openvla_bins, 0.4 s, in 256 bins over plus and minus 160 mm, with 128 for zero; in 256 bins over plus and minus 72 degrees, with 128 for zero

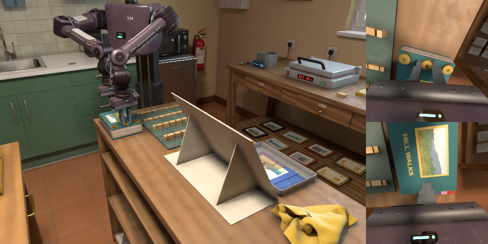R -350 -67 1378, 9 95 30, -86 22 -46, 0. L -258 -2 1239, 0 90 43, -75 29 -60, 24. Base. Camera 603, 0 -90 -43

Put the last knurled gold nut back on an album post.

128 128 128 128 128 128 0 128 128 128 128 128 128 89 128 128 128
